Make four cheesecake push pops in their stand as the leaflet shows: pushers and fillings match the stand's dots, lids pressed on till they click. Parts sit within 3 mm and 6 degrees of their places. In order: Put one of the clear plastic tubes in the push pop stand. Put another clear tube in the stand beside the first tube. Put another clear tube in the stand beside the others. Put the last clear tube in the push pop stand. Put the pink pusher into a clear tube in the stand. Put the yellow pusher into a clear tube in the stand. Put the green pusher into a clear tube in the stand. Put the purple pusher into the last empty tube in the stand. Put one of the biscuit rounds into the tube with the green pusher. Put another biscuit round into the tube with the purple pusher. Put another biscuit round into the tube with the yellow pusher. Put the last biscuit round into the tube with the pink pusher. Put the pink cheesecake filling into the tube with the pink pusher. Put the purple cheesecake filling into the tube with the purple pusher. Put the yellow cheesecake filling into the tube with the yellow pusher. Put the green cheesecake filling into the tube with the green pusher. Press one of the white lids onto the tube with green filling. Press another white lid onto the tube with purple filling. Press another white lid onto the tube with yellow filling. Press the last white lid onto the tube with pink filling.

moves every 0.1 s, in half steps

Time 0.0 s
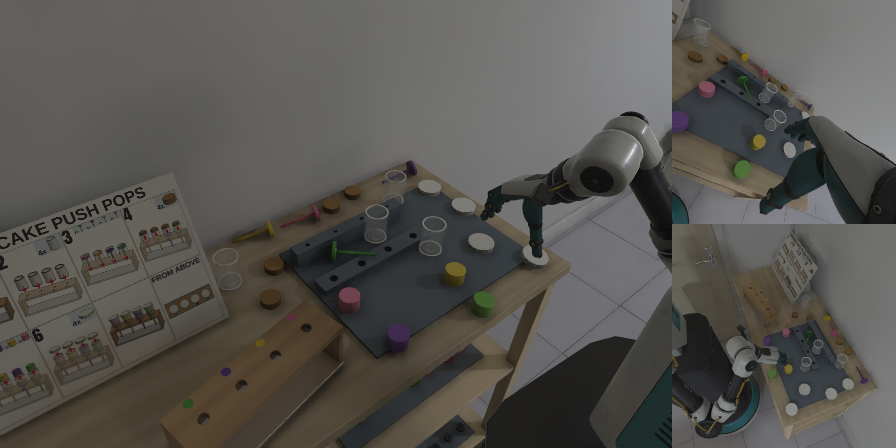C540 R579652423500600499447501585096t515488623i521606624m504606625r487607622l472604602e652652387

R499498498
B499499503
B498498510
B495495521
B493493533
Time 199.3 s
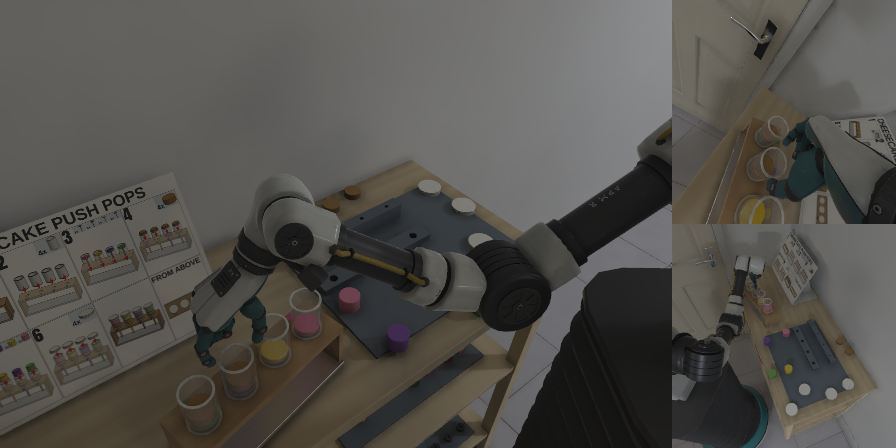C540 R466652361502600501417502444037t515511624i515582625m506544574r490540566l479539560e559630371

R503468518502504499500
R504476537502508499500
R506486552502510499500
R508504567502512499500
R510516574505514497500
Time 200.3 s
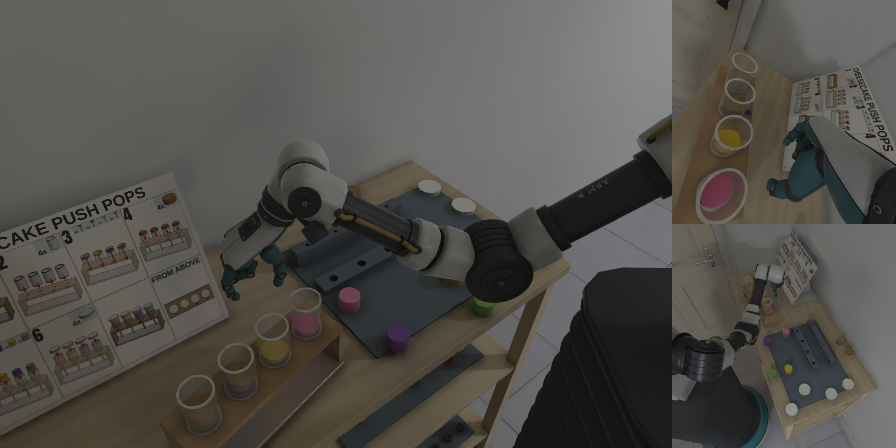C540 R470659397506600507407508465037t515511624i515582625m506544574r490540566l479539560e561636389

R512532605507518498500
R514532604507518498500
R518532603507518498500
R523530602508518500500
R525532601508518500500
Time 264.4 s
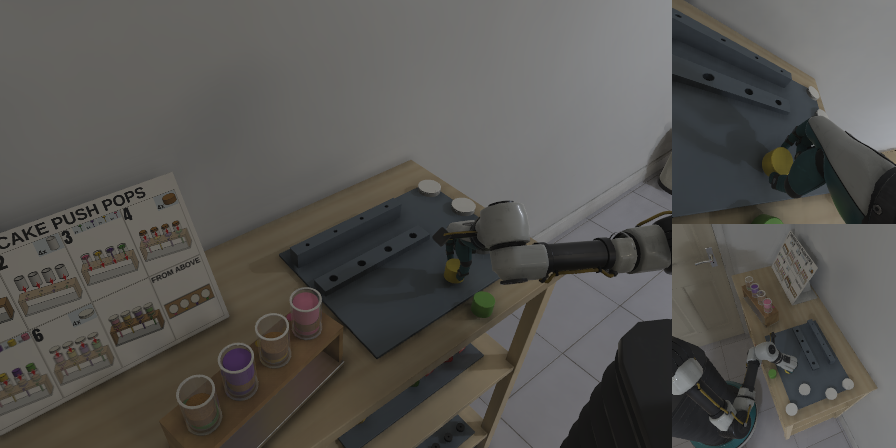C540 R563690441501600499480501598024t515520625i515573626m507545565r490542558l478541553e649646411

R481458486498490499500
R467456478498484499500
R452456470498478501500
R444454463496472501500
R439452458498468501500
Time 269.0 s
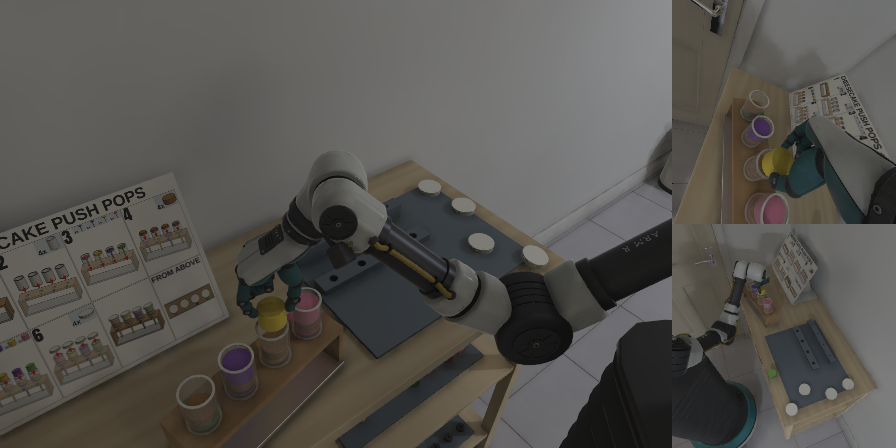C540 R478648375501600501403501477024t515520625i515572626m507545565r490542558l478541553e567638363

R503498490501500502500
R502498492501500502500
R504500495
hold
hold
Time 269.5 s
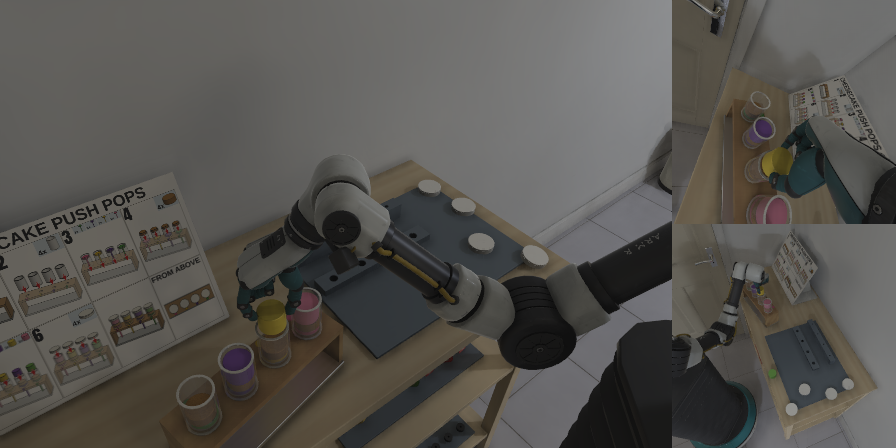C540 R478649374500600501403500477024t515520625i515572626m507545565r490542558l478541553e567639362

hold
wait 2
R501498498
R501500498
R501502496502500501500
R501504496
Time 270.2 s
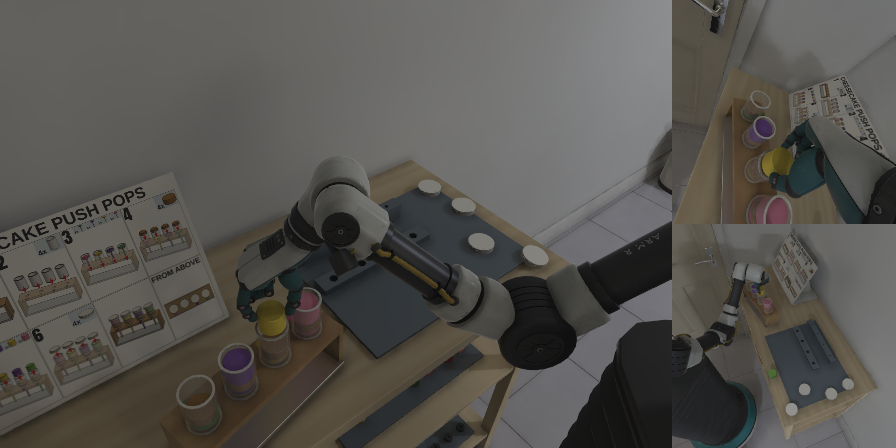C540 R478650374500600501403500477024t515520625i515572626m507545565r490542558l478541553e568639362

R501508496
R503508497
R503508497
R503508497
R501506498
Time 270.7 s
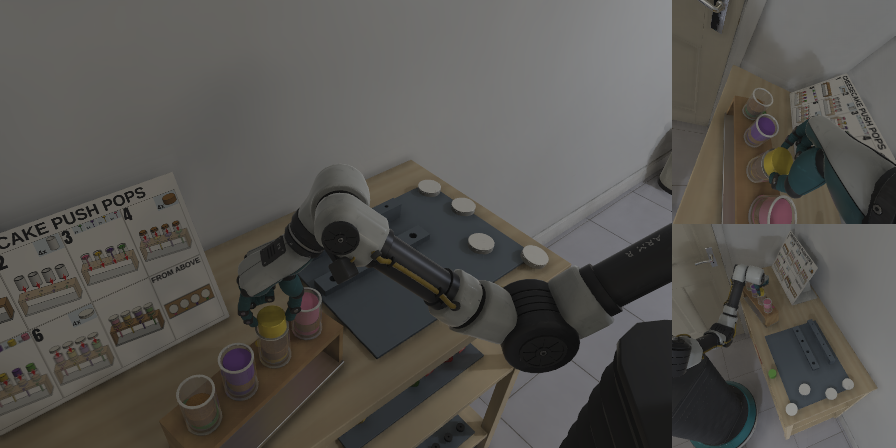C540 R478653374500600502403500477024t515520625i515572626m507545565r490542558l478541553e569640362

R502506499
R501504498
hold
R502500499
hold
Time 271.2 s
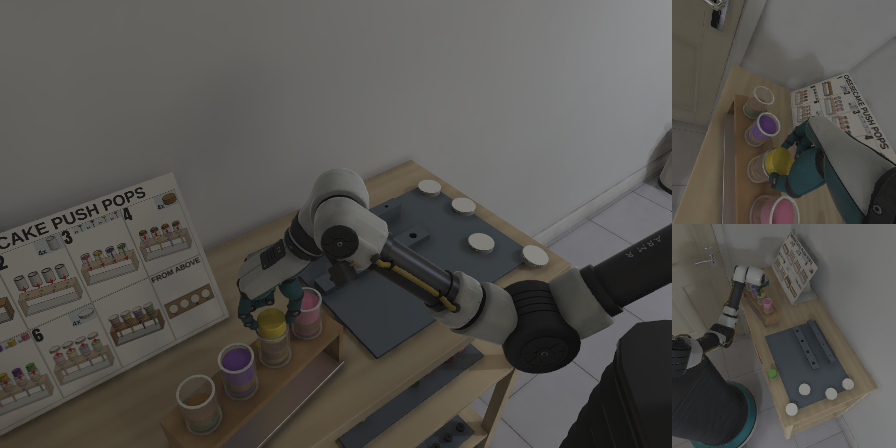C540 R478654374500600502403500477024t515520625i515572626m507545565r490542558l478541553e569640362

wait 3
Rt500504499i500496499
Rt500501500i500499500
Rt500498500i500502500
Rt500496500i500504500
Rt500491500i500509500m500499502r500500502l500500502
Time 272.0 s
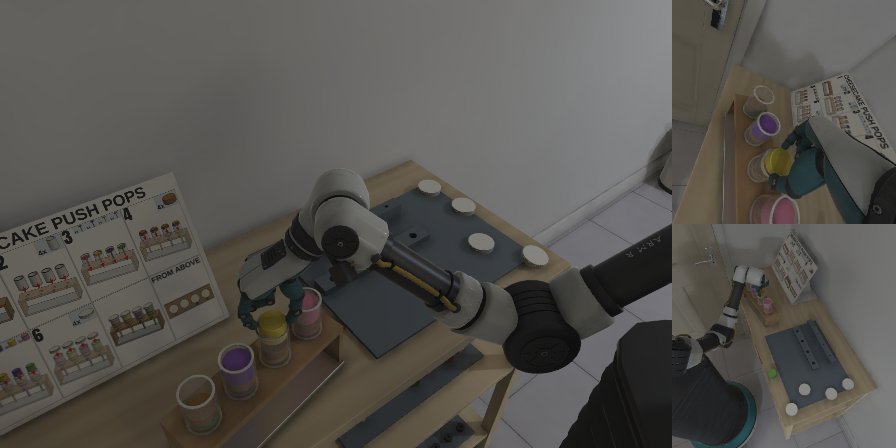C540 R478654375500600502403500477028t515518625i515575626m507545565r490542558l478541553e569640362

Rt500494500m500499505r500499504l500500503
Ri500504500m500499507r500499504l500500503
Rm500500506r500499505l501498503
Rl501498503
Rm500500502l500499503
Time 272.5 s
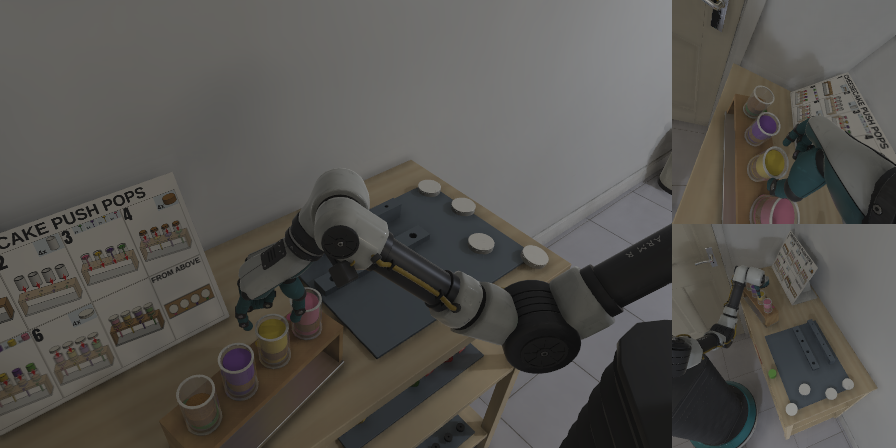C540 R478654375500600502403500477037t515512625i515582626m507544573r491540564l479539557e569640362

Rt500501500r500500502l500500502
hold
hold
R503490497t500497500i500503500
R502480499
R504468501500502500500
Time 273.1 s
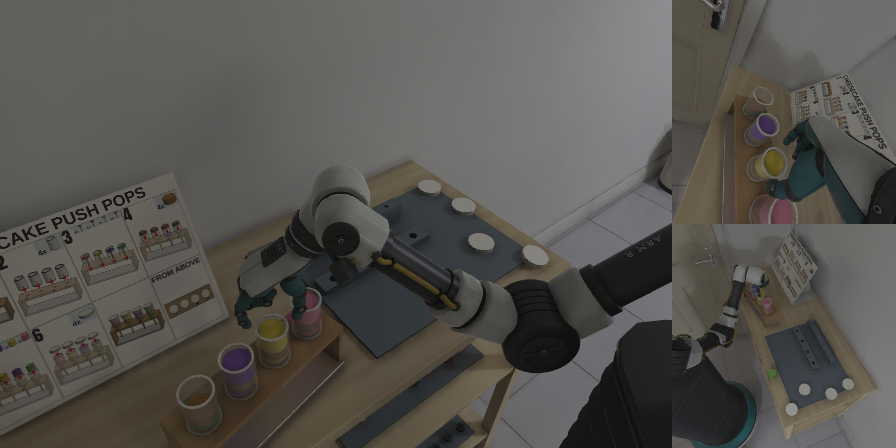C540 R478652375500600502403500477039t515510625i515584626m507544574r491540566l479539559e569640362

R509462507500506500500
R520462518499512502500
R532468528498518501500
R543480537498524501500
R551488541497530503500
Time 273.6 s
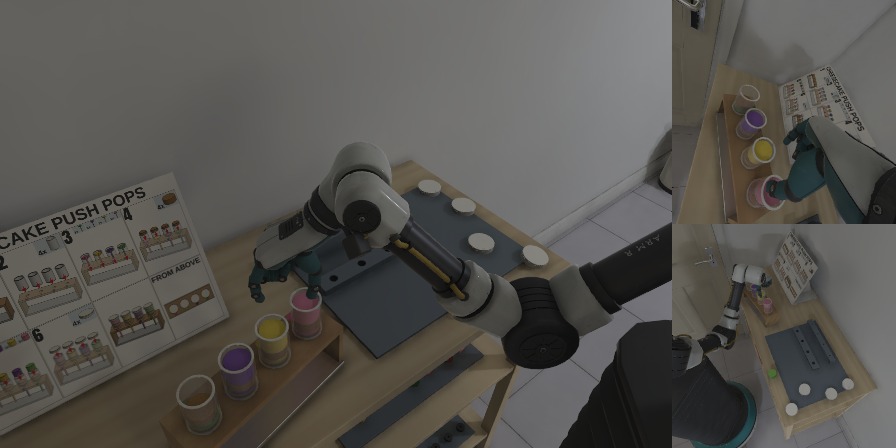C540 R485646381499600500400499491040t515509625i515585626m507544574r491540566l479539559e570641364

R560498544497534503500
R568504546497536503500
R578512549498538501500
R583516551496540501500
R588520548496540501500
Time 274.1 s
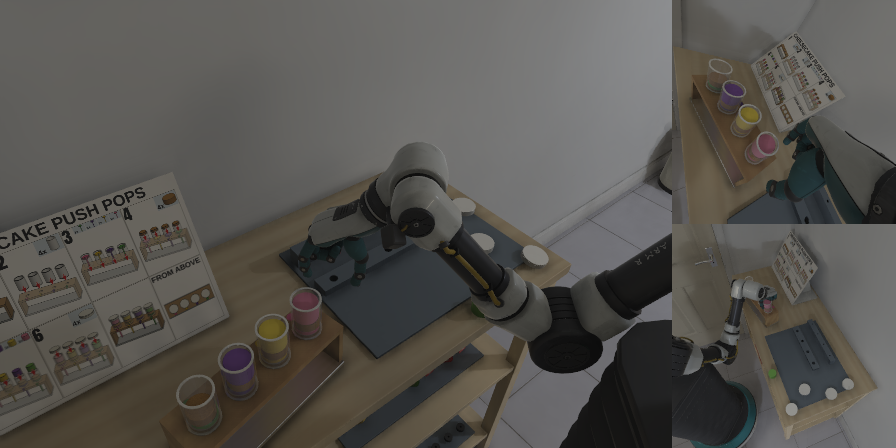C540 R502648393495600498403496523040t515509625i515585626m507544574r491540566l479539559e583651369

R587522544496540499500
R588530542497540497500
R588534542499540498500
R590540540499540498500
R590544540501540498500
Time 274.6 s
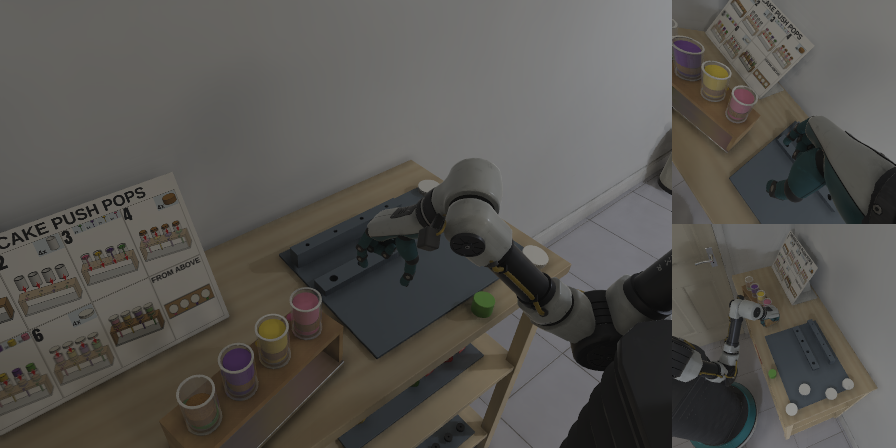C540 R524657404495600497416498554040t515509625i515585626m507544574r491540566l479539559e604660375

R589548538501538498500
R590552536499538498500
R593552533499538496500
R595554531499540496500
R593552531499540496500
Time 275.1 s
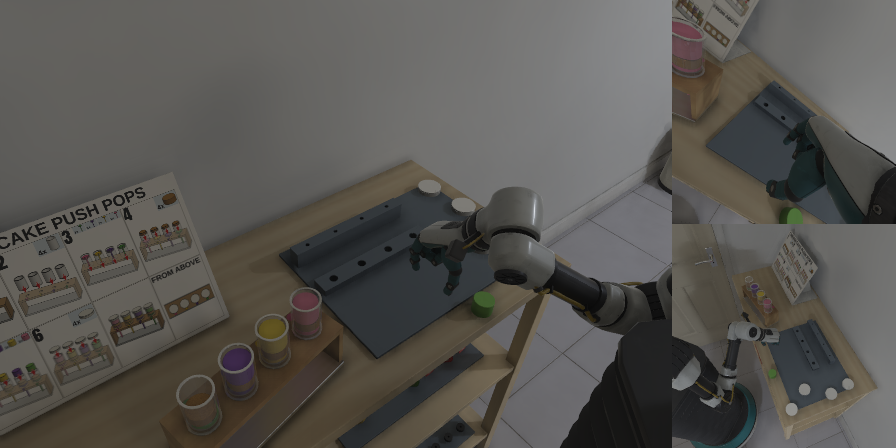C540 R547670413496600497438500579040t515509625i515585626m507544574r491540566l479539559e630662382

R591552530500540494500
R585548528500538494500
R580546527500536494500
R572542525501534496500
R565540521503530497500
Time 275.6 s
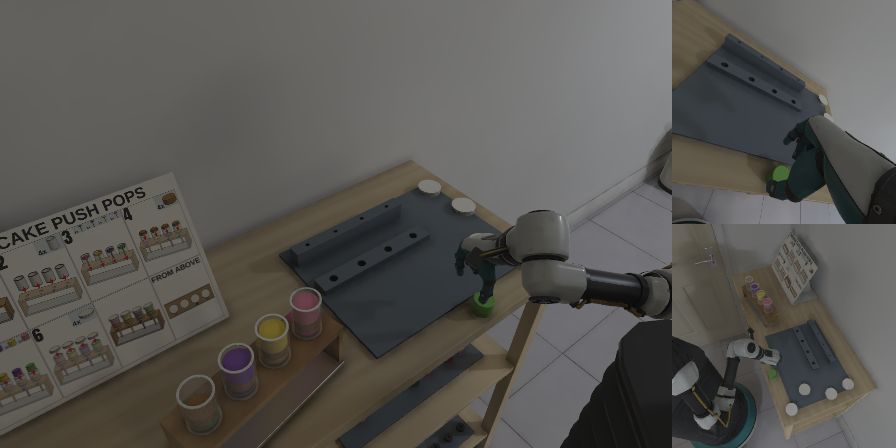C540 R567682420499600498465502594040t515509625i515585626m507544574r491540566l479539559e653655390

R551538517503524497500
R540540512503518497500
R525538507503512497500
R512536501501506498500
R501528498
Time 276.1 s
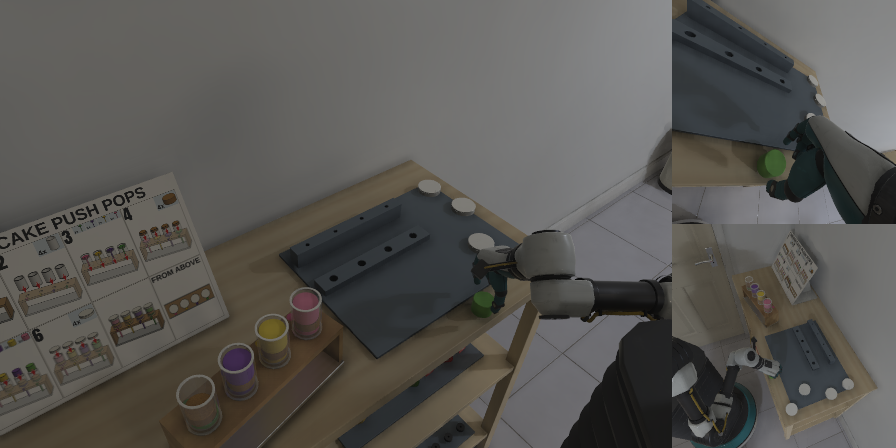C540 R575692422501600499476501597040t515509625i515585626m507544574r491540566l479539559e661652390

R499522498
R497510497
R499504498
R497500497
hold
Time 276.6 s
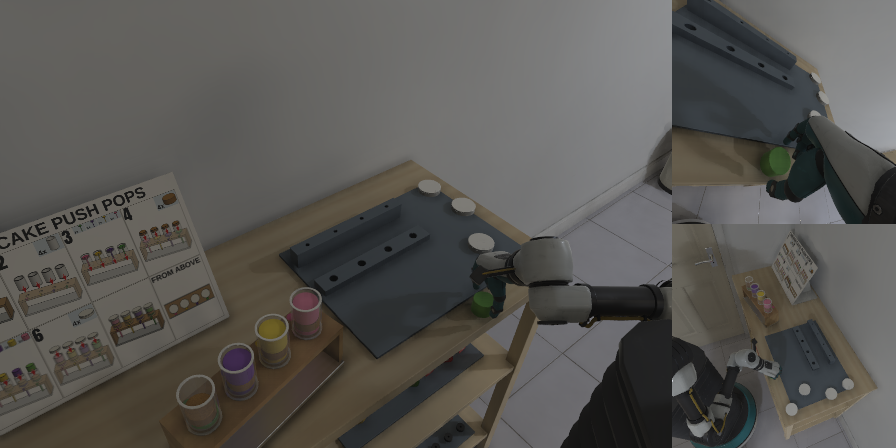C540 R575694422501600499476501597040t515509625i515585626m507544574r491540566l479539559e661653388

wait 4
R496498499
R494500498
R494500498
hold
hold
Rt500505500i500497500
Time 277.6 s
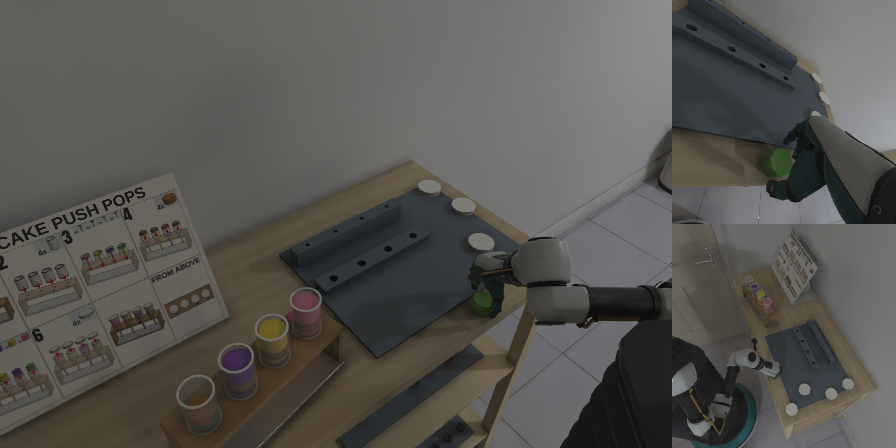C540 R575695422501600499476501597040t515510625i515585626m507544574r491540566l479539559e660653388

hold
Ri500496500
Rt500503500i500496500
Rt500503500i500495500
Rt500503500i500494500
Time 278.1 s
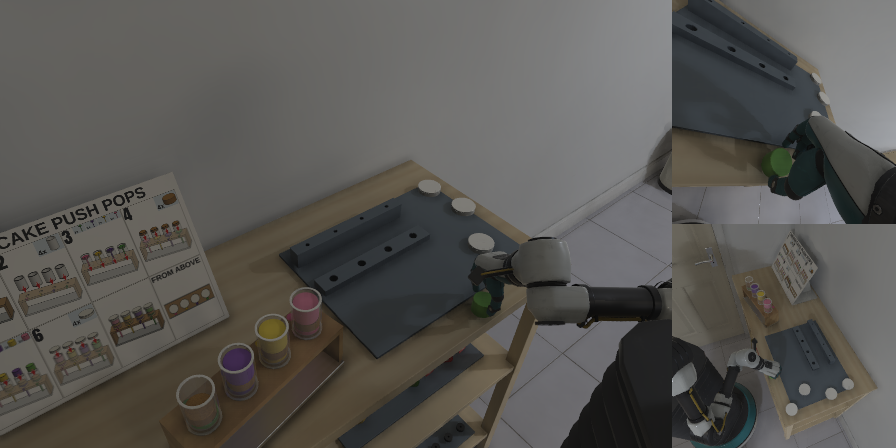C540 R575695422501600499476501597030t514516625i515578626m507544574r491540566l479539559e660653388

Rt500504500i500494500
Rt500504500i500493500
Rt500504500i500493500
Rt501501499i501497499
Rt501506499i501494498m500500499r500500498l500500499
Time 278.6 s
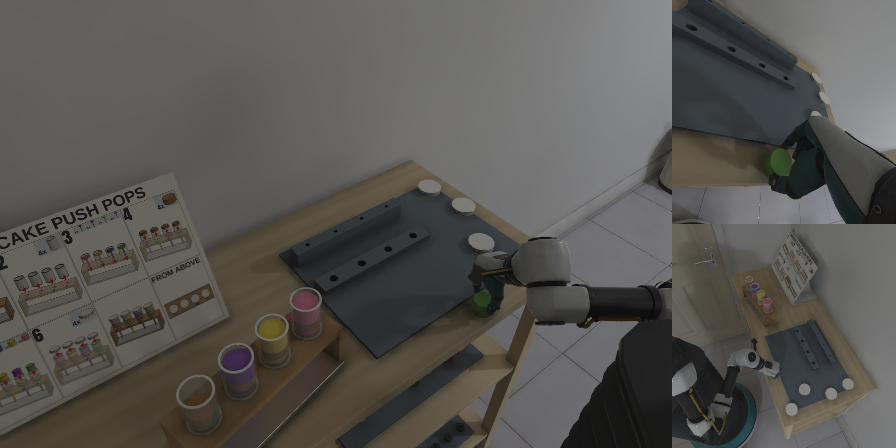C540 R575695422501600499476501597025t515518624i515572626m507544574r491540566l479539559e660653388

Rt501508499i501492498m500500497r500500497l500500497
hold
Rm500500497r500500497l501501497
Rm500500497r500500497
Ri501493499m500500497l500501498
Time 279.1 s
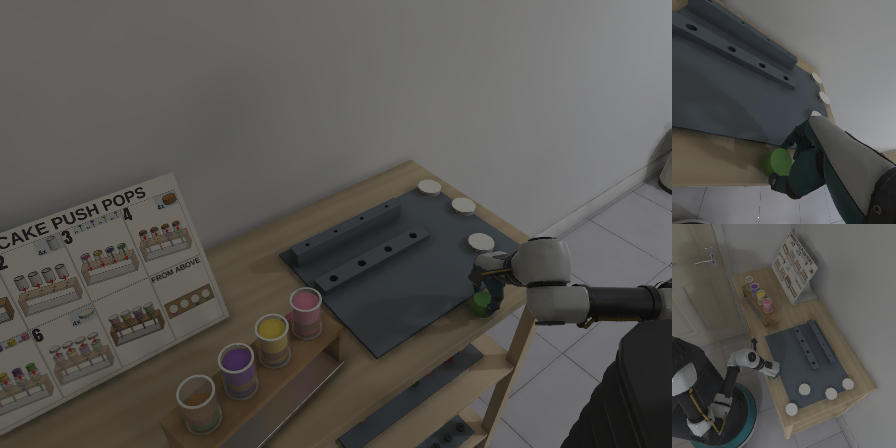C540 R575695422501600499476501597024t515519624i515571625m507544569r491540561l479540555e660653388

Rm500500497r499500497l500500498
hold
Rm500500497r500501498l500501498
hold
hold
Rm500501499r499501499
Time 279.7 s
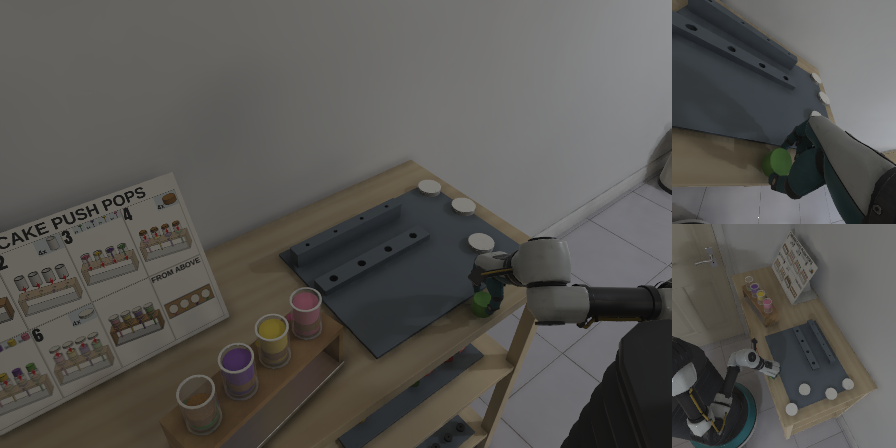C540 R575695422501600499476501597025t515519624i515572625m507545564r490542558l479541552e660653388

hold
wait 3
R497492497
R497482497
R493468494
R488460492500498500500
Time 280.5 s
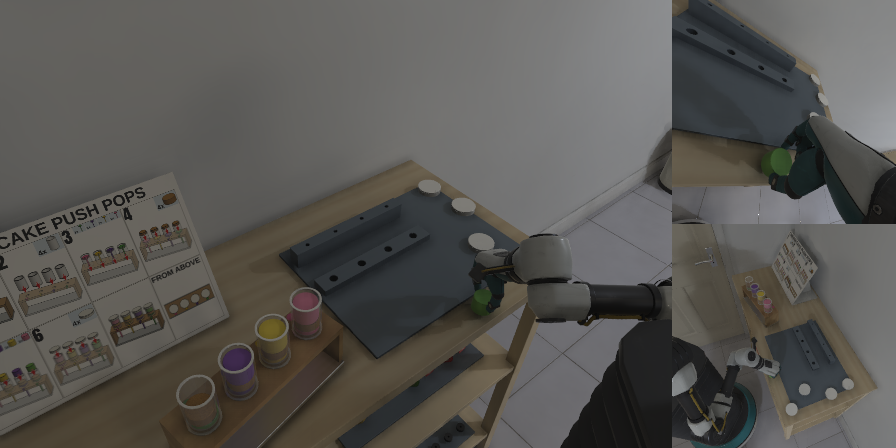C540 R574692422501600499476501597025t515519624i515572625m507545564r490542558l478541552e660653388

R475452487498492499500
R462450481496486501500
R448450473494480500500
R435452465493474502500
R425448458493466502500
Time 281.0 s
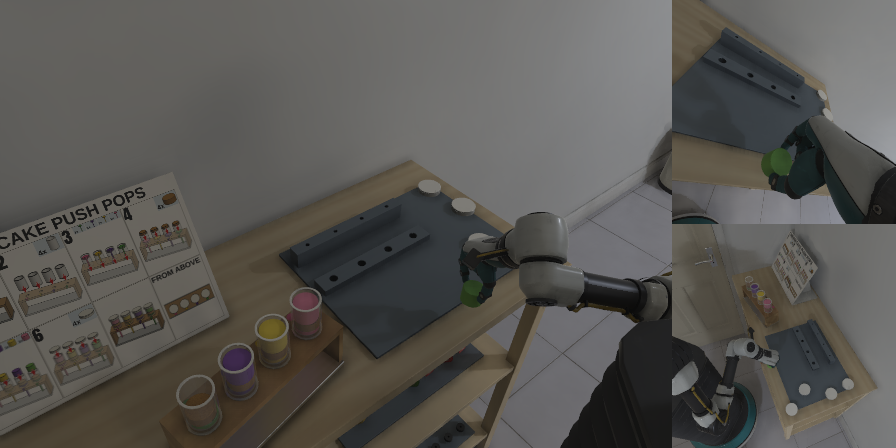C540 R565681417500600495464504593025t515519624i515572625m507545564r490542558l478541552e649658386

R419444454495462505500
R414442451495460505500
R411444448497460503500
R408446449497458503500
R407448448498458501500
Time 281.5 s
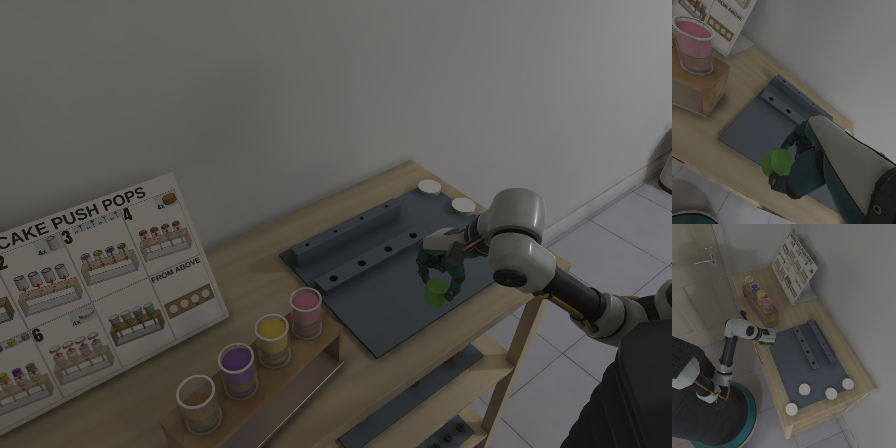C540 R544668406499600491435506576025t515519624i515572625m507545564r490542558l478541552e624663375

R409448447496458501500
R410450443496458499500
R413450442498458501500
R414450438498460501500
R412450436499460504500
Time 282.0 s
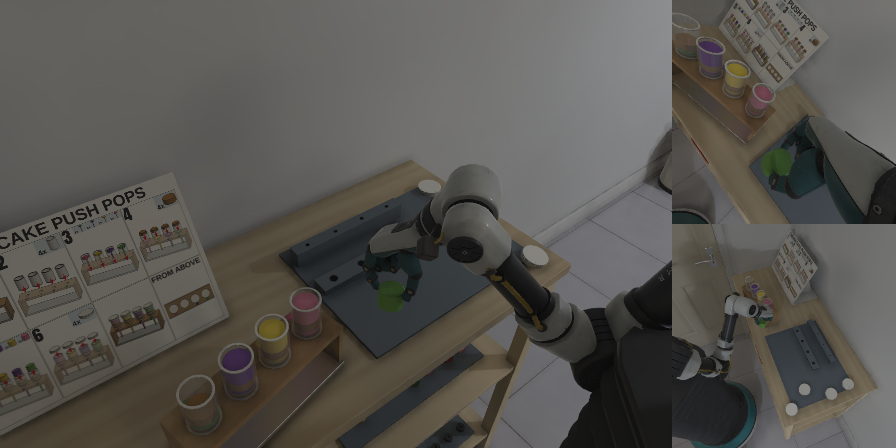C540 R522656392503599489413508548025t515519624i515572625m507545564r490542558l478541552e597658364

R413450434499460504500
R413454434499458502500
R412456436499458502500
R412462436500458500500
R410466435500458500500
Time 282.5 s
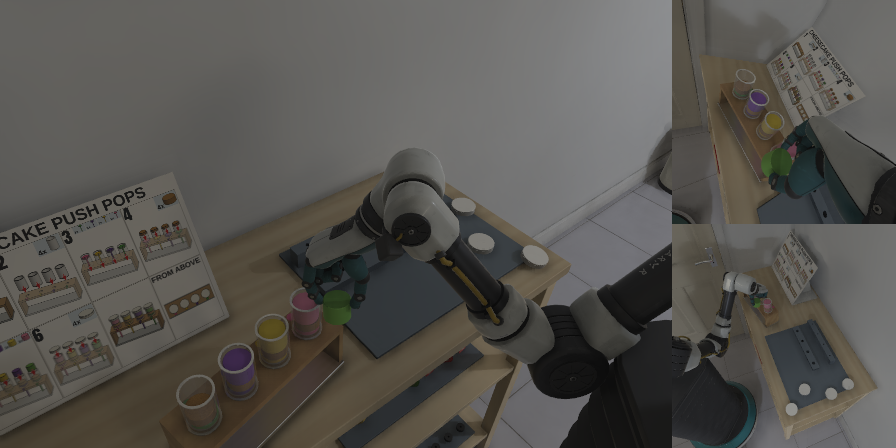C540 R500646377506599490401507515025t515519624i515572625m507545564r490542558l478541552e577646357

R407472438500460500500
R403476439501462502500
R402482441501464504500
R404484442503464505500
R411488441504464507500
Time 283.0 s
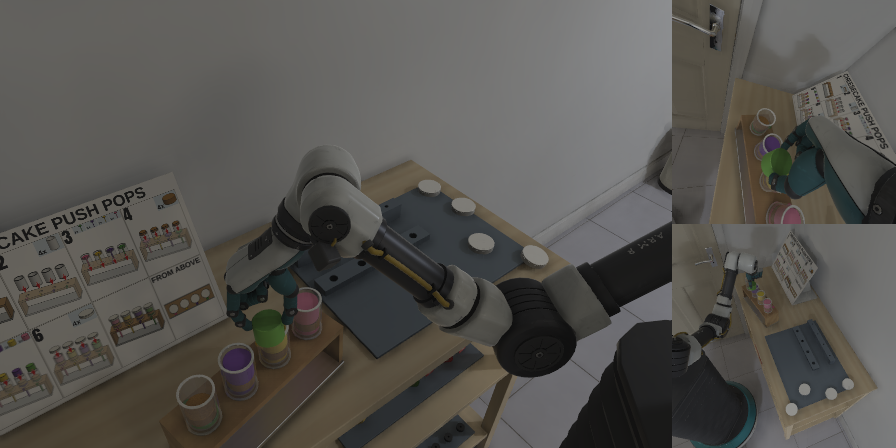C540 R476641363508599494402507482025t515519624i515571625m507545564r490542558l478541552e561631355

R419492442504468507500
R430496445504472509500
R443496451504476509500
R454500458504480509500
R462508466502484507500
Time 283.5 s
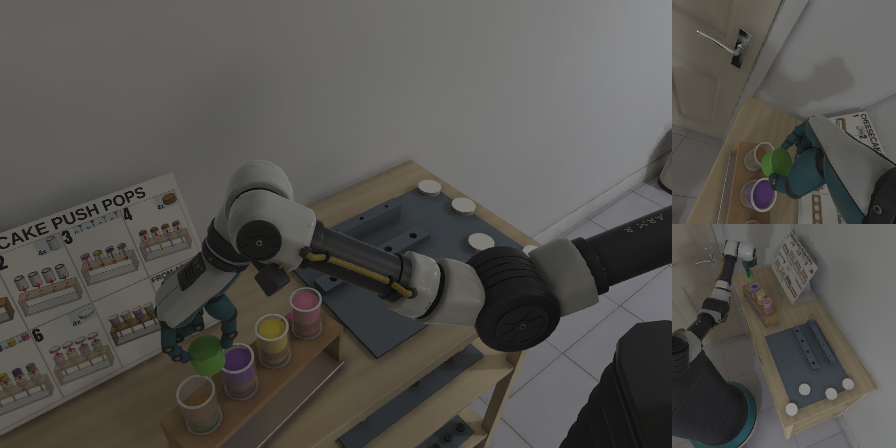C540 R459640351504600499409503459025t515519624i515571625m507545564r490542558l478541552e553616353

R474520476503490505500
R485528485501494502500
R494528492
R499520496
R501512498499500502500
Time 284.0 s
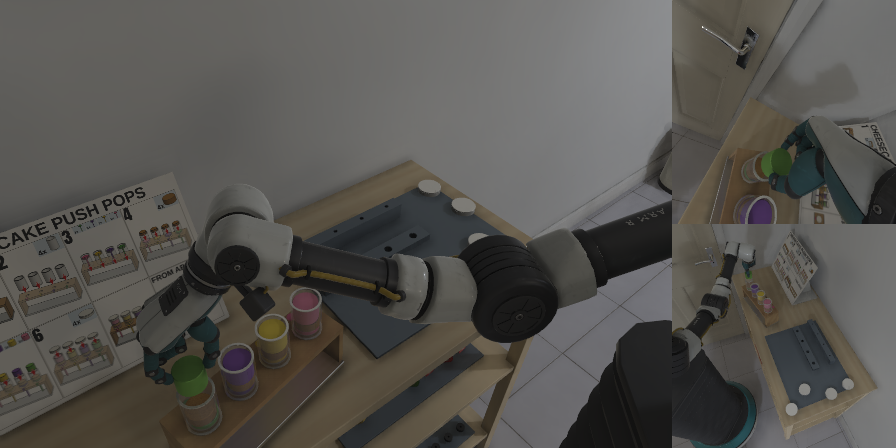C540 R454646348502600500411502454025t515519624i515571625m507545564r490542558l478541552e551613353

R502504499
R502500499
hold
hold
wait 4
R507496498
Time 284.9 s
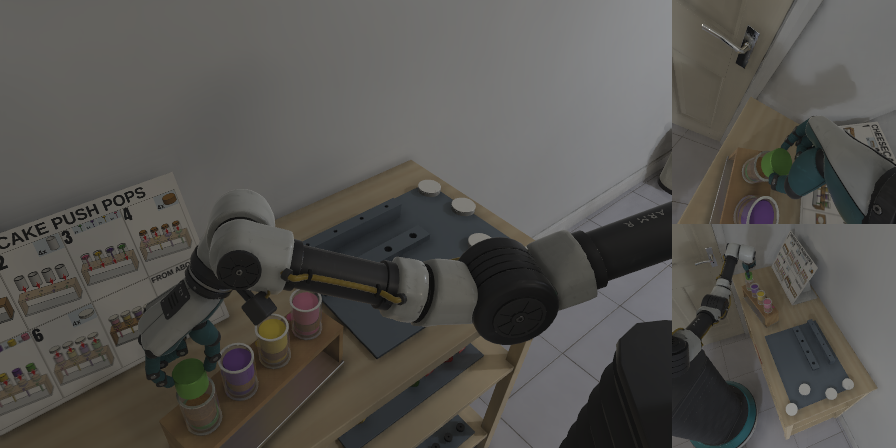C540 R454648348501600500411501454025t515519624i515571625m507545564r490542558l478541552e551613353

hold
hold
hold
R503498497502500499500
R504498495504500499500
R506498493504500499500
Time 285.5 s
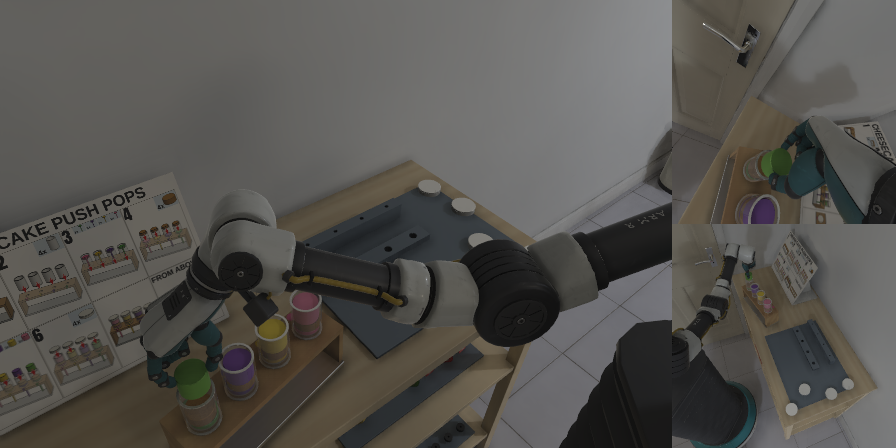C540 R455648348502600501411502454025t515519624i515571625m507545564r490542558l478541552e552614353

R506500493504500499500
R504502495504500499500
R503506497
R502506499
R502508499
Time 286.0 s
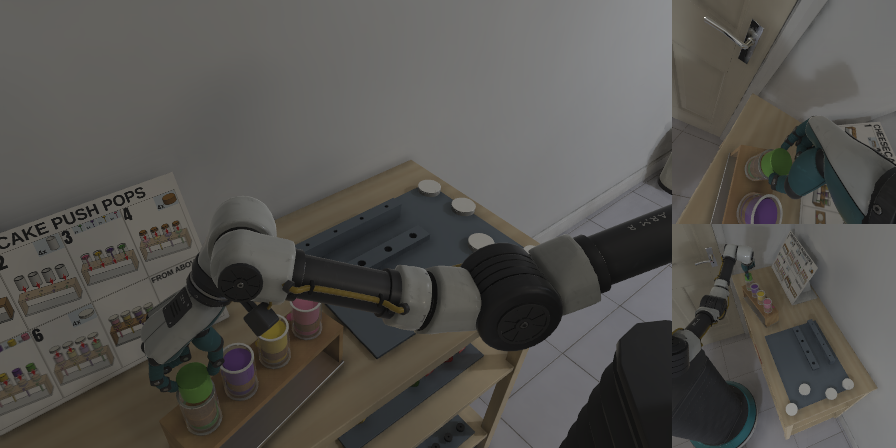C540 R455649347503600504411504454025t515519624i515571625m507545564r490542558l478541552e552614352

R502508499
R503510497
R503510497
R501508496
R502506499
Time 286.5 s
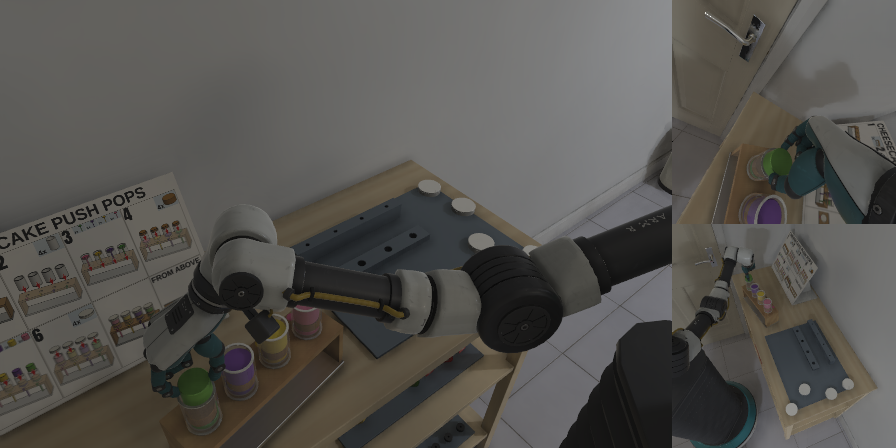C540 R455653347503600504411504454025t515519624i515571625m507545564r490542558l478541552e552615352

R502504499
hold
R502500499
hold
R503500497
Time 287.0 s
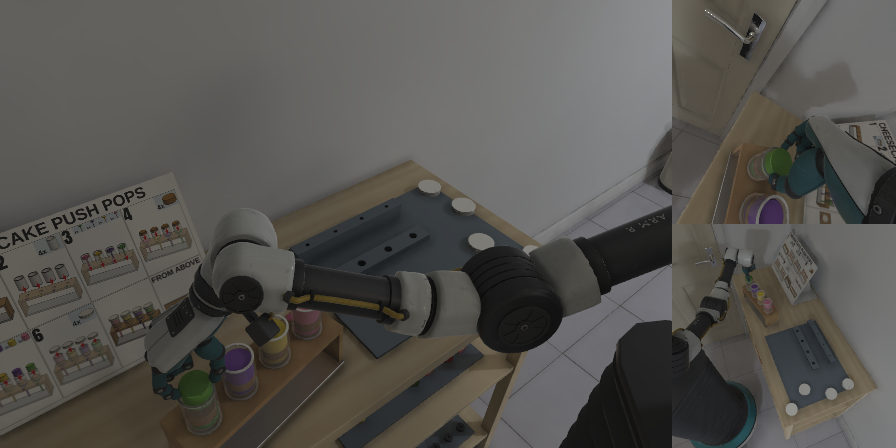C540 R455654347503600504411504454025t515519624i515571625m507545564r490542558l478541552e553616352

R503498497
hold
hold
hold
R501496496
hold
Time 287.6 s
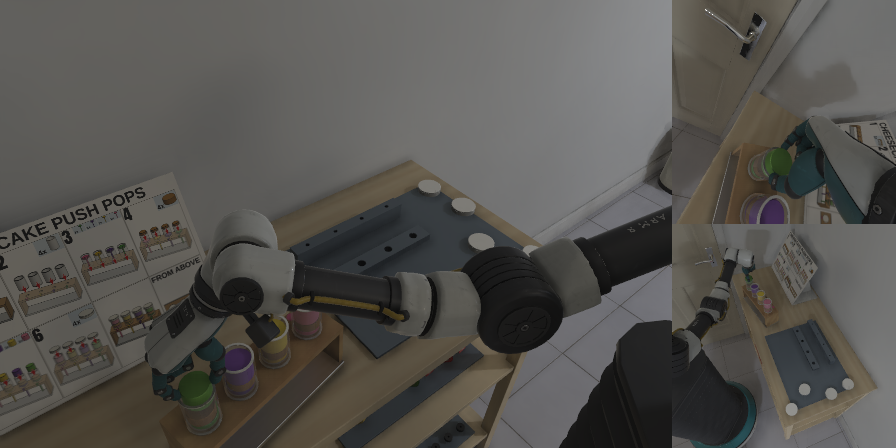C540 R455654347503600504411504454025t515519624i515571625m507545564r490542558l478541552e553616352

R499496496
hold
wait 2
Rt500506499i500495499
Rt500502500i500498500
Rt500499500i500501500
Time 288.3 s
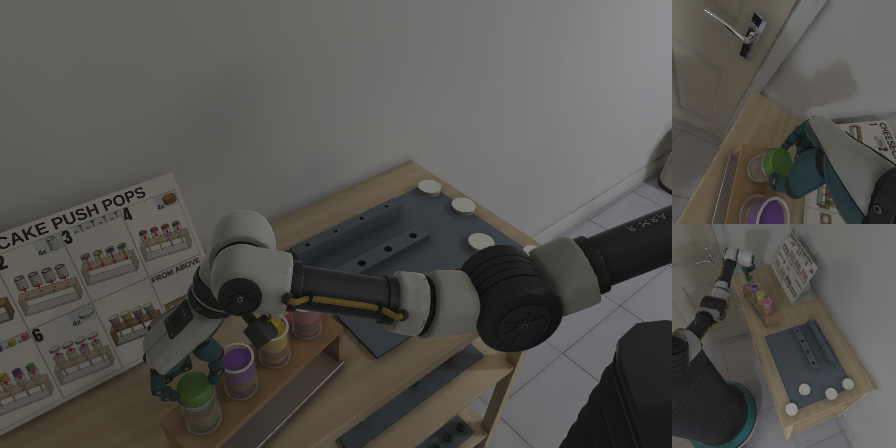C540 R455654347502600504411504454025t515519624i515572625m507545564r490542558l478541552e552615352

Rt500497500i500503500
Rt500495500i500505500
Rt500494500i500508500m500499504r500500502l500499502
Rt500496500m500499507l501497503
Rm500499507r500499506l501498504
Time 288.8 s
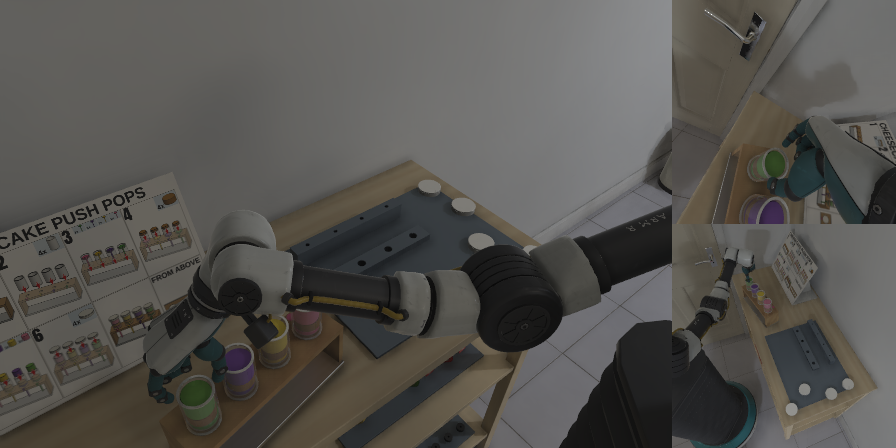C540 R455654347502600504411504454035t515512625i515580625m507544568r490541559l478540554e552615352

Rm500500505l501498503
Rm500500503r500499505l500500502
Rr500500502l500500502
Rm500500501r500500502
Rl500500502
hold
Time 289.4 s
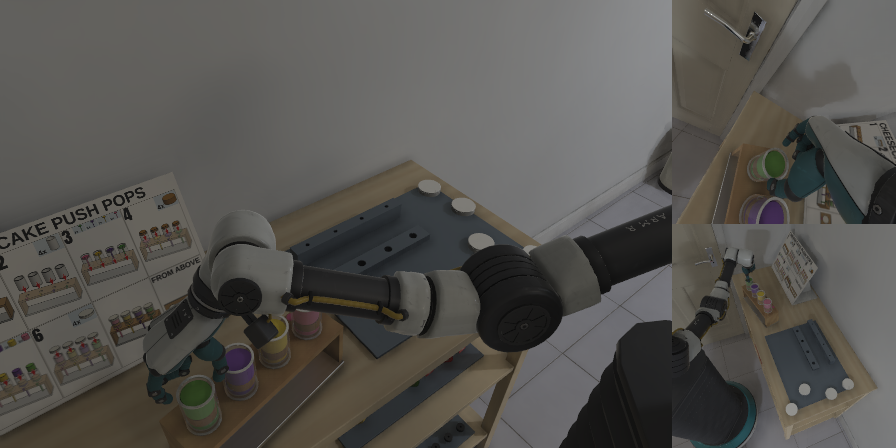C540 R455654347502600504411504454036t515512624i515581625m507543574r490540566l478539559e552615352

hold
R504488501t500491500i500510500
R505480504
R503470511500504500500
R504468522498506499500t500497500
R506468539499510498500
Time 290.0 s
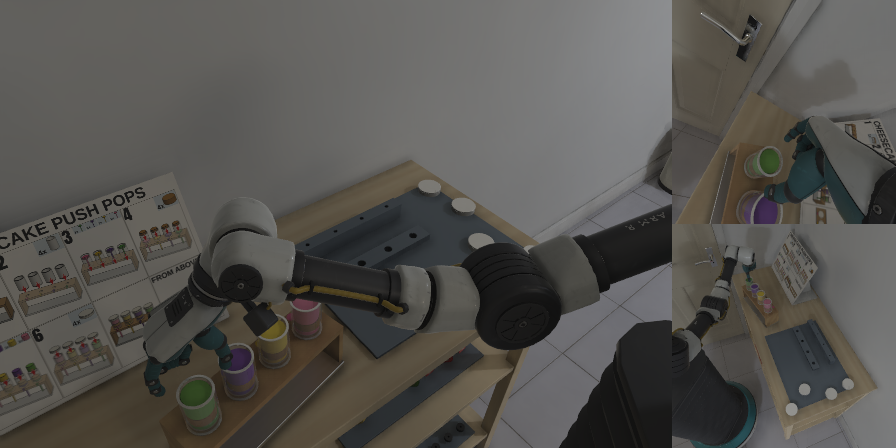C540 R455650349503600503410504456050t515503625i515591625m507543574r490540566l478539559e552615353

R511474557497514497500
R513482572495518496500
R518490584495522496500
R523496594495524495500
R529502602495526495500
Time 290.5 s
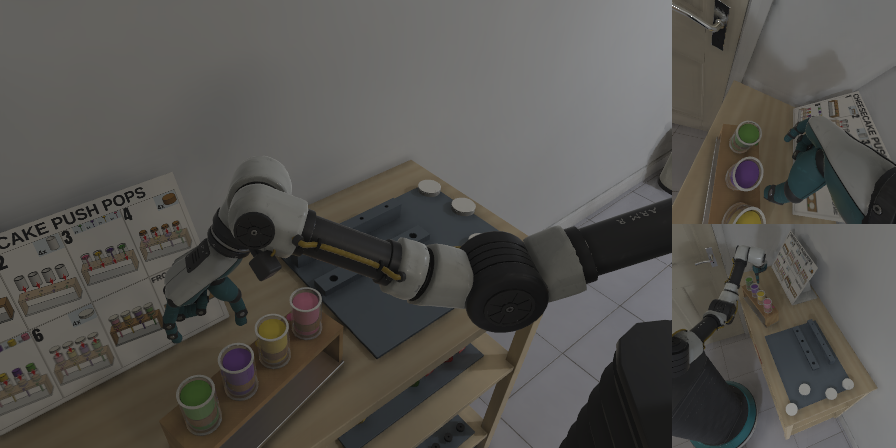C540 R458646367506600499405505470050t515502625i515591625m507543574r490540566l478539559e553618362

R534510607495528495500
R538514608495528495500
R541516605495530495500
R544518602497530497500
R545518598497530497500
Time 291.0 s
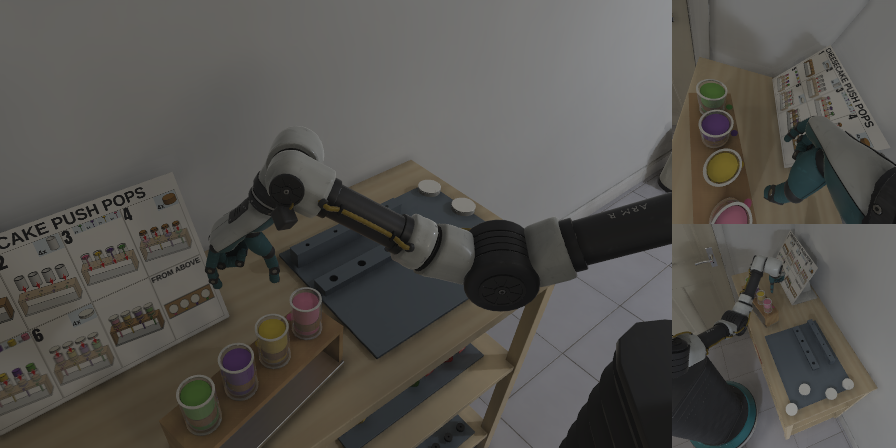C540 R467650394509599493401508494050t515502625i515591625m507543574r490540566l478539559e559627377

R545520596499528498500
R547520599499530498500
R549524599499530498500
R551526604499530498500
R554526603501528498500
